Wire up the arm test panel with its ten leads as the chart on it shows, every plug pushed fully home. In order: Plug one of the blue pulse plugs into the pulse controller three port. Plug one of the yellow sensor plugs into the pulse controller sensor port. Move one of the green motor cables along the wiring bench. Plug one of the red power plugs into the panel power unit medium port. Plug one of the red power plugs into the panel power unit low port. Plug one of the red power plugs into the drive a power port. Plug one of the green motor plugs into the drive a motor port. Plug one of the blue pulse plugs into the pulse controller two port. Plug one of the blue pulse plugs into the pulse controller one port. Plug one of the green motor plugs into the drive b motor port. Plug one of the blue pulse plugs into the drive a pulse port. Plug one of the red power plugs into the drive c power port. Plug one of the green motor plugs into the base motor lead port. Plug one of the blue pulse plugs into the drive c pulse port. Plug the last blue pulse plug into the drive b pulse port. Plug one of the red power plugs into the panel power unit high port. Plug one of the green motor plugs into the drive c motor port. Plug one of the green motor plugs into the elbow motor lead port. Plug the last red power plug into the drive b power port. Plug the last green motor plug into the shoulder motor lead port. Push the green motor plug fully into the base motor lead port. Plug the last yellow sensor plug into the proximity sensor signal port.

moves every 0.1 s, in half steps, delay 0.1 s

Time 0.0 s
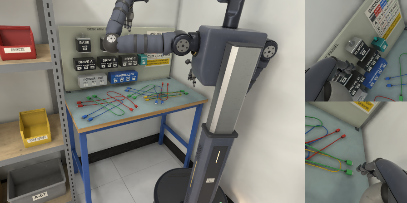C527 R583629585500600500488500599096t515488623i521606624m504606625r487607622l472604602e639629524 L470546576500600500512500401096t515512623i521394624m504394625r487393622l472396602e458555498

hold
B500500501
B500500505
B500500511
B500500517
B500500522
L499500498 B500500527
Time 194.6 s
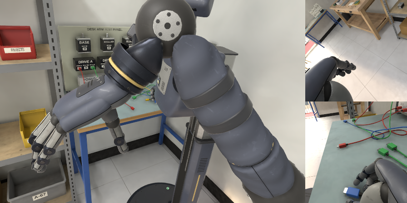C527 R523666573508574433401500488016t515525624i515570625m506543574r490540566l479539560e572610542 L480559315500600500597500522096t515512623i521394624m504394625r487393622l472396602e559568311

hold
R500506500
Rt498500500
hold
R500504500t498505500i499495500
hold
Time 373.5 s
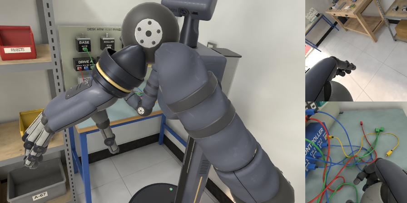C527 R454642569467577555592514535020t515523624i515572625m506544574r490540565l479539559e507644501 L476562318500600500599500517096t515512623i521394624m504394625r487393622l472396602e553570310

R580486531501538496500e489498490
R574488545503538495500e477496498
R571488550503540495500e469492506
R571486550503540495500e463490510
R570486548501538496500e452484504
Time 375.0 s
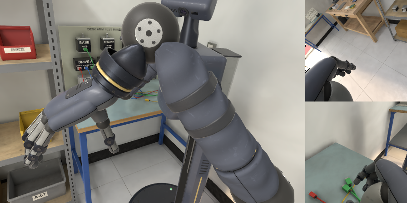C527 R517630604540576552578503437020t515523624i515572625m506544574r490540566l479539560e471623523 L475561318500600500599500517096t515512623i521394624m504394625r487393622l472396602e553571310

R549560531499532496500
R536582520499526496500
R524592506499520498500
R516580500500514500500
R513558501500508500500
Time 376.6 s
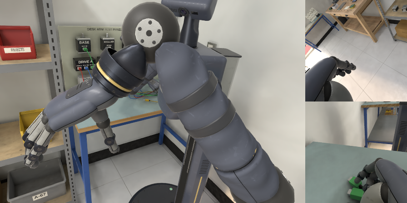C527 R535662609556575537555500417026t515518624i515575625m506544574r490540566l479539560e481627534 L476561318500600500599500517096t515512623i521394624m504394625r487393622l472396602e553570310

R502506491500500500500
R501504489
R501504489i499503500
R501504487i499504500
R501502487
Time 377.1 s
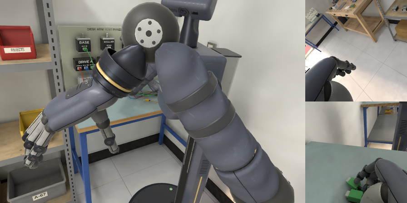C527 R536663606556574537555500417025t515518624i516573625m506544574r490540566l479539560e481628531 L476561318500600500599500517096t515512623i521394624m504394625r487393622l472396602e553571310

R499496490i498505501
R499490496
R495478503i499501500
R486470510i500498500
R475474515i501498500
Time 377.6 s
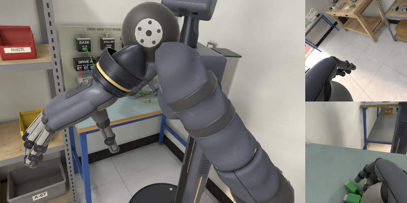C527 R534659606555575537555500417027t515518624i514577626m506544574r490540566l479539560e480627531 L476561318500600500599500517096t515512623i521394624m504394625r487393622l472396602e553570310

R469482516
R478492512
hold
R500500500
hold
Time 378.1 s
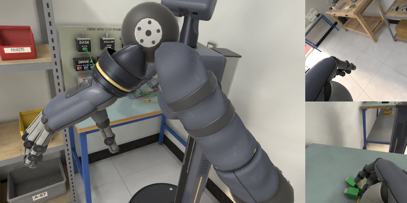C527 R530656608556575537555500416027t515518624i515576626m506544574r490540566l479539560e478625533 L475561318500600500599500517096t515512623i521394624m504394625r487393622l472396602e553570310

hold
hold
R519516501
R536532503
R532536504
R517530504
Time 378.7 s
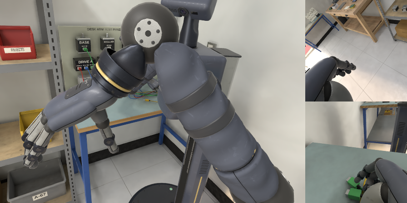C527 R535661608556575537555500417027t515518624i515576626m506544574r490540566l479539560e482627534 L475562318500600500599500517096t515512623i521394624m504394625r487393622l472396602e553570310

R505520503
hold
hold
Ri498500500
hold
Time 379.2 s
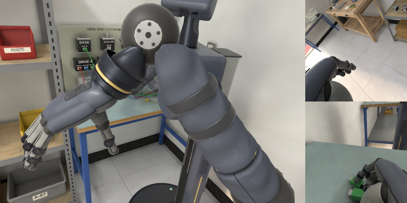C527 R536663609556574536555499416027t515518624i516575626m506544574r490540566l479539560e483627534 L475562317500600500599500517096t515512623i521394624m504394625r487393622l472396602e553571310

R500510500i497500500
R501512498
R503512495
R502512491i497502500
R501510489i497504500
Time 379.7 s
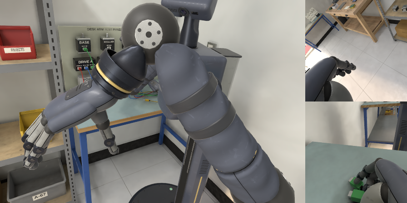C527 R537663608556574537555499417025t515518624i516571625m506544574r490540566l479539560e483627533 L475562317500600500599500517096t515512623i521394624m504394625r487393622l472396602e553571310

R500510485i497506500
R498508484i497508500
R498508486i497509500
R500504492i497510501
R499498496i497509501
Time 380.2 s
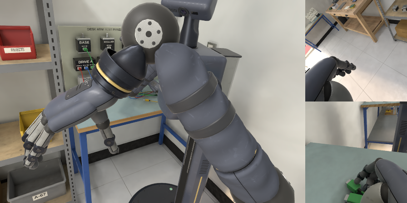C527 R537663605556574537555500417028t515518624i514578625m506544574r490540566l479539560e482628530 L475562317500600500599500517096t515512623i521394624m504394625r487393622l472396602e553571310

R495482505i499503500
R487468514i501497500e485484512
R474468519i502495500
R466478519
R476490512i501497500
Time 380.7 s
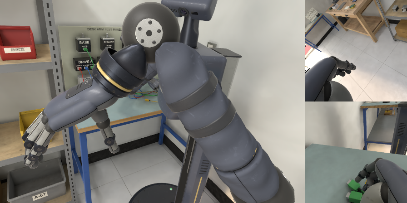C527 R532657608556575537555500417028t515518624i515577625m506544574r490540566l479539560e479625533 L475561318500600500599500517096t515512623i521394624m504394625r487393622l472396602e553570310

R491498504
hold
hold
R512504497500508500500t500503500i500496500
R523508494500518500500t500504500i500495500
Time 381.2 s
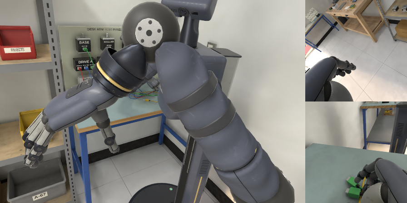C527 R531657608556575535553500415026t515518624i515575625m506544574r490540566l479539560e479624535 L475562318500600500599500517096t515512623i521394624m504394625r487393622l472396602e553570310

R533508493500526500500
R541508491500530500500i500497500
R543510489500532500500t501514498i501486497m500500498r500500498l500500498e512482540
R540512486500530500500t500503500i500496499m500499500r500500499l500500499e507476542
R534518487500526500500t501513497i501487497m500500498r500500498l500501498e511482536
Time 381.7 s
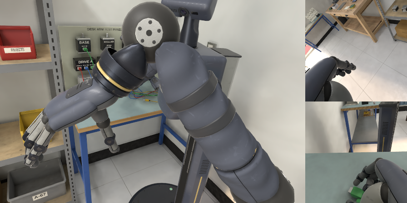C527 R542660605564574519529500404010t515529623i516564624m506544573r490540565l478539559e482621545 L476561318500600500599500517096t515512623i521394624m504394625r487393622l472396602e553570310

R529524491500522500500t500494501i499507501m500500501r500500501l500500501
R517530495
R506530498i499509502
R494520500m500500501
R485506500
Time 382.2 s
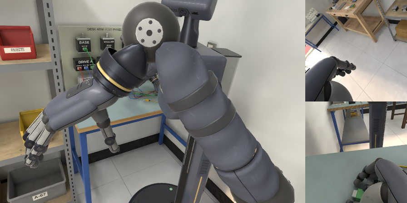C527 R546666604566574513519500402018t516524624i515570625m506544574r490540566l478539560e486620548 L476561318500600500599500517096t515512623i521394624m504394625r487393622l472396602e553570310

R482502501
R482504503t499499500
R486504502
R487504499t498499500
R491504498i499501500
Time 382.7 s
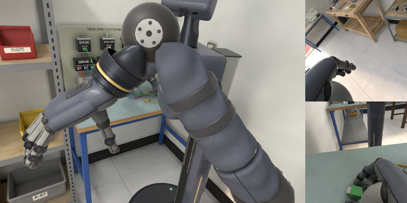C527 R542666604566574513519500402019t516523624i516570625m506543574r490540566l478539560e485620548 L476561318500600500599500517096t515512623i521394624m504394625r487393622l472396602e553570310

hold
hold
R493502498t498503500i499497500
R490502494t499504500i500496500
Ri500496500
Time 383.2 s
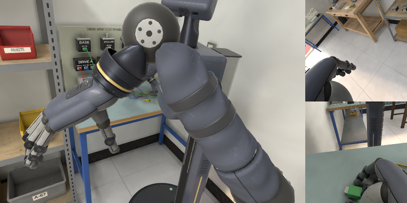C527 R541666603566574513519500402016t516524624i515568625m506543574r490540566l478539560e484620547 L476561318500600500599500517096t515512623i521394624m504394625r487393622l472396602e553571310

Rt499504500i500495500
Rt499504500
Rt499504500i500495500
Rt499504500i500494500
Rt499505500i500494500
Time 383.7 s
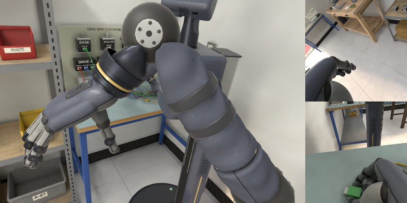C527 R541666603566574513519500402009t516529625i516564626m506543574r490540566l478539560e483620547 L476562318500600500599500517096t515512623i521394624m504394625r487393622l472396602e553570310

Ri500497500
R500504500t500514495i502484494m500500499r500500499l501500499
Rt502529488i505470486m500500497r500500497l501500497
Rt504540479i508460476
Ri508462478m500500497r500500497
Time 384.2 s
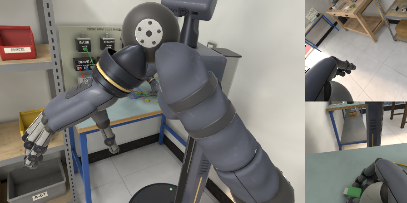C527 R541666602566574513519500402006t516531624i516560625m506544572r490540563l479539557e483620547 L476561318500600500599500517096t515512623i521394624m504394625r487393622l472396602e553570310

Rm500500497r500500497l501501497
Rm500500497
Rm500500497r500500497
R504498483m500500497r500500497l500500498
R512494458
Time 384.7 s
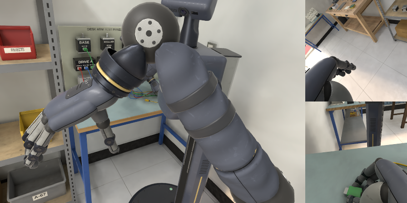C527 R541666601565575513519500402005t516532624i516561625m506544568r491540560l479540554e483620545 L476561318500600500599500517096t515512623i521394624m504394625r487393622l472396602e553570310

R519490431t504538481m500500497r500501498l500500498
R524486411t503531486i507468484m500500497r499501498l500501498
R523462420500492500500t502523491i505475489r499501498e466514426
R515430447500482500500i504476490m500500497e465502437
R495422481498472501500t502528489i505472487m500501498r500501499l500501499
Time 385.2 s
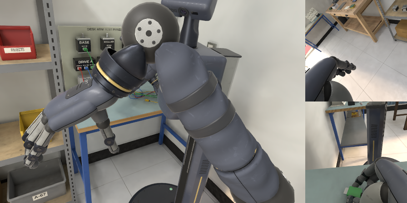C527 R546657583564575518526501403006t516531624i517561626m506544564r490541557l479541551e475624527 L475562318500600500599500517096t515512623i521394624m504394625r487393622l472396602e553570310

R473436509498466499500t503532486i505468484r500502499
R463454526499462498500t505535484i500465481
R460466531500462500500t509538481i505462478
R458468529498462501500t508536483i506465481
R456466528498462501500t508532486i506469484
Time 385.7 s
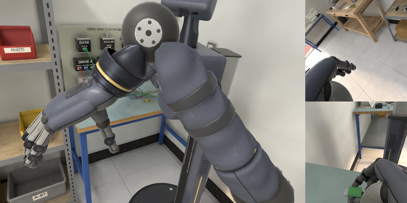C527 R536644589554576537557500418006t514531624i516560625m507545562r490543556l478542551e470623518 L475561318500600500599500517096t515512623i521394624m504394625r487393622l472396602e553570310

R456466528500460500500t505524491i504476490m500501499r500501499l500501499
R458466529500460500500t504519494i503481493
R460468531500462500500t502521493i503480492
R462470530501462502500t502520494i503481493m500500501l500500501
R463470532499462502500r500500501
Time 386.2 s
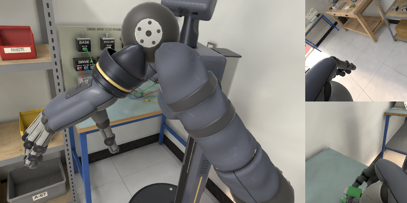C527 R524635597536576554583500444007t517531624i515561625m507546562r490543555l478543550e467622511 L475561318500600500599500517096t515512623i521394624m504394625r487393622l472396602e553570310

R463470532498462501500t501520493
R461470533500460500500
R459472531500460500500
R459470531500462500500
R459468531500462500500
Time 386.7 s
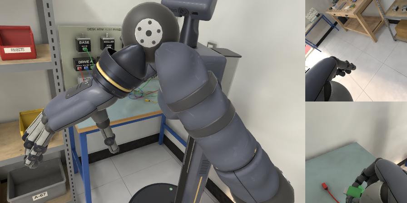C527 R513627606515577562597500477007t517531624i516561626m507546562r490543556l478542551e466621509 L475561318500600500599500517096t515512623i521394624m504394625r487393622l472396602e553570310

R460468531498462501500
R460468531498460501500
R460468531500460500500
R460468531500462500500
R460474535500462500500
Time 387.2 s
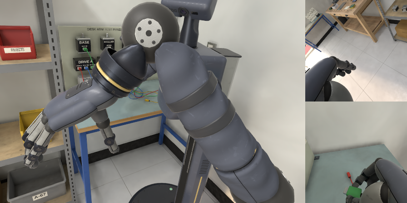C527 R501619615492578562599500513007t517531624i516561626m507546562r490543556l478542551e464619511 L475561318500600500599500517096t515512623i521394624m504394625r487393622l472396602e553570310

R455480541498462501500
R450494548498462501500t501522492i504478491
R446506555500464500500t500520493i503480492
R451514552500472500500t501524491i504476490
R462514543500480500500t502528488i505472487
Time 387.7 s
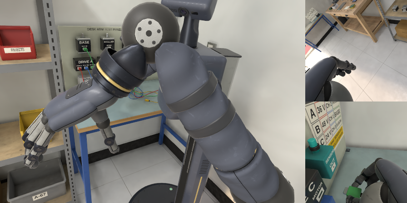C527 R487618627473579555590500544007t517531624i515561625m507546562r490543556l478542551e465618519 L475561318500600500599500517096t515512623i521394624m504394625r487393622l472396602e553570310

R475510529501488502500t503532486i507468485
R486506516501494502500t503534485i507467483
R494504508502496499500t501526490i505474489m500500499r499500499
R496502507502496499500t500519494i503481493l500500499
hold
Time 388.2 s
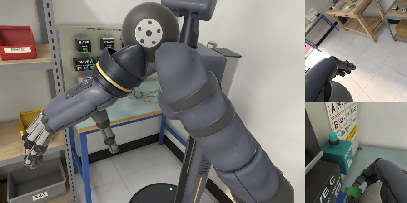C527 R482619632469578554586500551007t516531624i515561626m507546562r490543555l478542551e466618522 L475562318500600500599500517096t515512623i521394624m504394625r487393622l472396602e553571310

R499500502l501500500
Rm500500501
hold
hold
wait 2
R495500503501508502500
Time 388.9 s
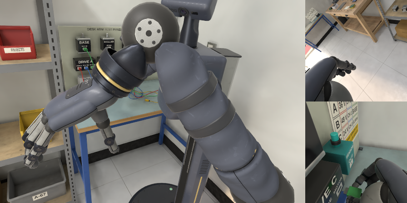C527 R482619632469578554586500551007t516531624i515561626m507546562r489543555l478542550e466618522 L475561318500600500599500517096t515512623i521394624m504394625r487393622l472396602e553570310

R491498506502512501500
R490496509502508499500
R492498510
R493500512
R495500512
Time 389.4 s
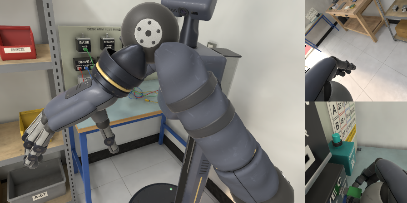C527 R480619635472578556589500546007t515531624i515561626m507546562r489543555l478542550e464616523 L475561318500600500599500517096t515512623i521394624m504394625r487393622l472396602e553570310

R496500507
Rt504524491i504476490
Rt505528489i505473488
R495500505501500502500t506531487i504469485
Rt508533485i498465481
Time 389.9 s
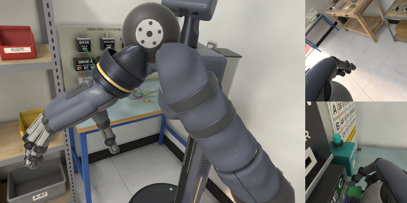C527 R480619636471577556589500545006t511533624i519561626m507546563r489543555l478542550e464616524 L476561318499600500599500517096t515512623i521394624m504394625r487393622l472396602e553570310

R497502503t511537481i505462478
Rt511539480i508461478
Rl500499500
hold
R497504505499502498500
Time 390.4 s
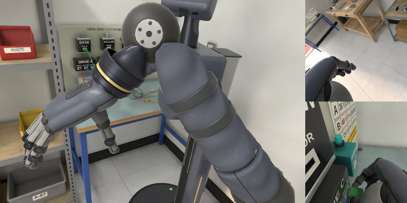C527 R479618636471577556589500545006t513532624i516561626m507546563r489543555l478542550e464616524 L476562317500600500599500517096t515512623i521394624m504394625r487393622l472396602e553570310

R494508508499504498500
R492508510500506500500
R489506515t511538480
R490506517500502500500
R490508519
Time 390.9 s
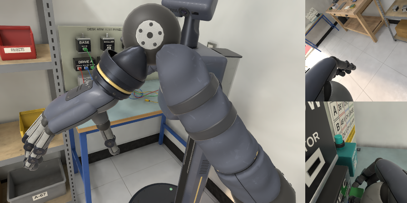C527 R479618637474577558591500542006t512533624i516561626m507546563r489543555l478542550e464615525 L476562317499600500599500517096t515512623i521394624m504394625r487393622l472396602e553571310

R488510518498504501500
R489508513498510501500t513539480
R489508513500512500500
R489508513500512500500
R489508513500508500500
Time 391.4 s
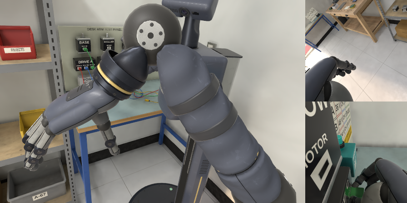C527 R478618637479578559594500534005t510534623i516562626m507546563r489543555l478542550e463613526 L476562317499600501599500517096t515512623i521394624m504394625r487393622l472396602e553571310

R489508513500504500500t517537480i509461478
hold
hold
R497510505t516533484i508464481
R501510498t508516495i503482494
